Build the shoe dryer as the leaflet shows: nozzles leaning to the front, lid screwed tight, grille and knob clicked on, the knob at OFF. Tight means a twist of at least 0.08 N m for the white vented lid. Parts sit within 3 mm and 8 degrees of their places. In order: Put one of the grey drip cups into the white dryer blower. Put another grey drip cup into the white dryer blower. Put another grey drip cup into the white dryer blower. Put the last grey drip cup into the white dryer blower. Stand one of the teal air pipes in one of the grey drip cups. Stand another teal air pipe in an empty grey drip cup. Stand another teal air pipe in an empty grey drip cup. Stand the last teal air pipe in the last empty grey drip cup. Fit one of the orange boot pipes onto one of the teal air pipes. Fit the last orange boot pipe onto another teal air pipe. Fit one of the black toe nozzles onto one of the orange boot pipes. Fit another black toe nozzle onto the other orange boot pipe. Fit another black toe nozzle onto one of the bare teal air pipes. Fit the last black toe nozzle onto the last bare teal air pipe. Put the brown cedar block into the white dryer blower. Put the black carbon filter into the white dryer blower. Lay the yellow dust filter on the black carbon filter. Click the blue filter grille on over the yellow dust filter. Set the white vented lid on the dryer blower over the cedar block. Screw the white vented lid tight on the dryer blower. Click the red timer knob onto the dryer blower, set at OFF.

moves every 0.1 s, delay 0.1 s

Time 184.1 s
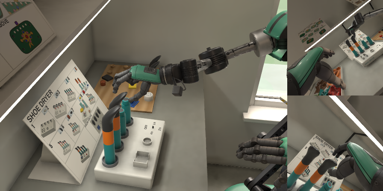C533 R486626451440579510421439510044t515517624i523576625m506576625r490540566l479539559e570630517 L566624368444579526571562466096t515512623i521394624m504394625r487393622l472396602e674649365

R518488533
R512499545
R507505548e505506545
R505507549
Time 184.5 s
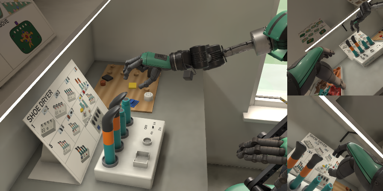C533 R493622464440579510421439510044t515517624i523576625m506576625r490540566l479539559e570632528 L567624369444579526571562466096t515512623i521394624m504394625r487393622l472396602e674649365

R505507549
R505508548
R505506548
R505505547
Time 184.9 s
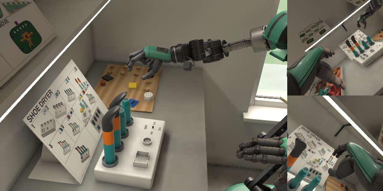C533 R495625485440579510421439510044t515517624i523576625m506576625r490540566l479539559e575634548 L567624369444579526571562466096t515512623i521394624m504394625r487393622l472396602e674649366

R506505547e519489545
R506506547
R507508548
R507510548
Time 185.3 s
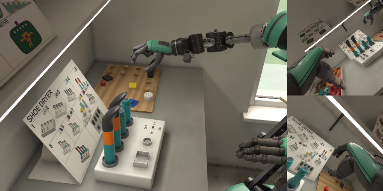C533 R498628504440579510421439510044t515517624i523576625m506576625r490540566l479539559e584631567 L567624369444579526571562466096t515512623i521394624m504394625r487393622l472396602e674649366

R508510547
R509510546500501499500
R511511545
R512512544
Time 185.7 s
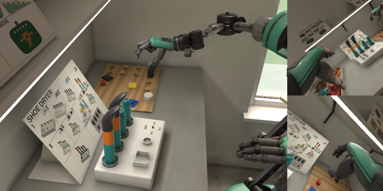C533 R502632524440580511421440510044t515517624i523576625m506576625r490540566l479539559e598616586 L567624369444579526571562466096t515512623i521394624m504394625r487393622l472396602e674649366

R513513544e534429513
R514513544e532443505
R515513545
R514513546
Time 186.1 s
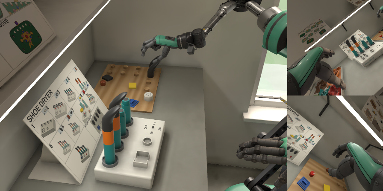C533 R508638542440580511421440510044t515517624i523576625m506576625r490540566l479539559e612588592 L567624368444579526571562466096t515512623i521394624m504394625r487393622l472396602e674649365

R514514545499501499500
R514514544
R514514543
R514514543499500500500
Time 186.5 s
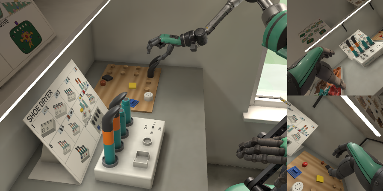C533 R514644561441580510421440511044t515517624i523576625m506576625r490540566l479539559e623577591 L567624369444579526571562466096t515512623i521394624m504394625r487393622l472396602e674649366

R515514543
R515514543
R514513544500501500500
R514514543e516505503
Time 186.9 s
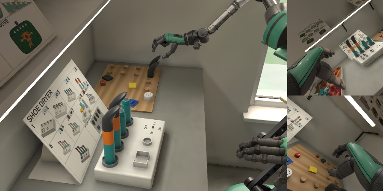C533 R521650579441580509421440512044t515517624i523576625m506576625r490540566l479539559e632576593 L567624369444579526571562466096t515512623i521394624m504394625r487393622l472396602e674649366

R514515543e515508504
R513515542e515512505
R511515541499500500500e516520507
R504523532e508528508
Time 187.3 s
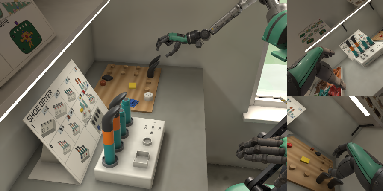C533 R526656597441580510421440512044t515517624i523576625m506576625r490540566l479539559e639580594 L567624369444579526571562466096t515512623i521394624m504394625r487393622l472396602e674649365

R496530521e494528508
R490529510e485521505
R490522504
R493516501
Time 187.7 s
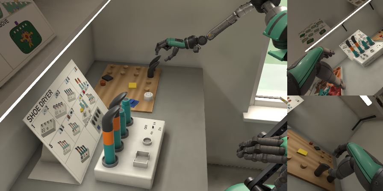C533 R525668605441580509421440513044t515517624i523576625m506576625r490540566l479539559e639590597 L567624369444579526571562466096t515512623i521394624m504394625r487393622l472396602e674649366

R496509501
hold
hold
hold
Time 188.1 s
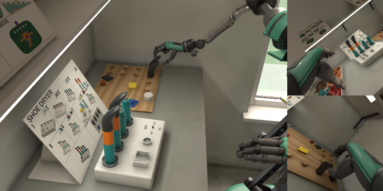C533 R523671605441580509421440513044t515517624i523576625m506576625r490540566l479539559e635593598 L567623369444579526571562466096t515512623i521394624m504394625r487393622l472396602e674649365

hold
R498503501
R496506502
R494510502
R492512502
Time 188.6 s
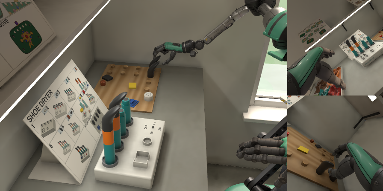C533 R522673606441580509421440513044t515517624i523576625m506576625r490540566l479539559e634594598 L567624369444579526571562466096t515512623i521394624m504394625r487393622l472396602e674649365

R490513502
R490513501
R491511500
R492509501
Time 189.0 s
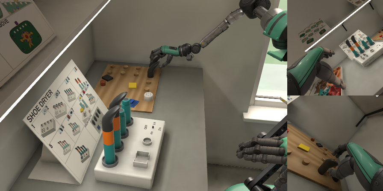C533 R518678607441580509421440513044t515517624i523576625m506576625r490540566l479539559e628598598 L567624369444579526571562466096t515512623i521394624m504394625r487393622l472396602e674649365

R494507502
R497504501
R499502500
hold
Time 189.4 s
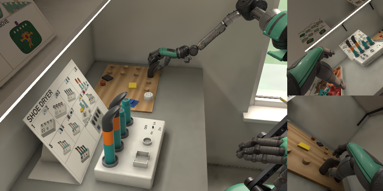C533 R516681607441580509421440513044t515517624i523576625m506576625r490540566l479539559e624600597 L567624369444579526571562466096t515512623i521394624m504394625r487393622l472396602e674649365

hold
R500499500t500503500i500497500m500497500
Rt500508500i500491500m500492500
Rt500512500i500488500m500488500
Rt500511500i500487500m500488500
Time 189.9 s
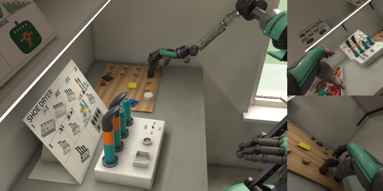C533 R516681607441580509421440513034t515522624i523570626m506571625r490540566l479539559e624600597 L567624369444579526571562466096t515512623i521394624m504394625r487393622l472396602e674649365

Rt500510500i500489500m500488500
Rt500509500i500494500m500495500
Rt500502499i500497499m500499499
Rt501511496i499494497m499496497r500500498l500501498
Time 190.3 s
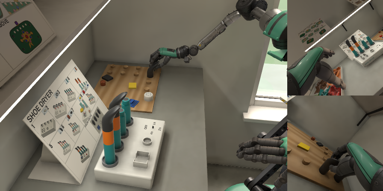C533 R516681607441580509421440513019t515528625i524562627m507562626r490540566l479539559e624600597 L567624369444579526571562466096t515512623i521394624m504394625r487393622l472396602e674649365

Rt502518493i498490496m499491495r500500497l501500497
Rt502521493i498489496m499491496l501500497
Rt502521493i498488496m500490496r500500497l501500497
R500499500r500500497
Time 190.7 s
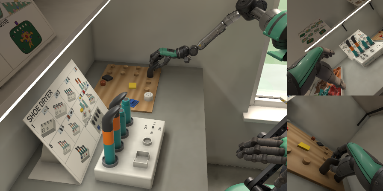C533 R516681607441580509421440513017t515530624i524562626m506561625r490540563l479539556e624600597 L567624369444579526571562466096t515512623i521394624m504394625r487393622l472396602e674649365

R500497500l500500498
R500492500r500501497l500500498
R500485500
R500478499
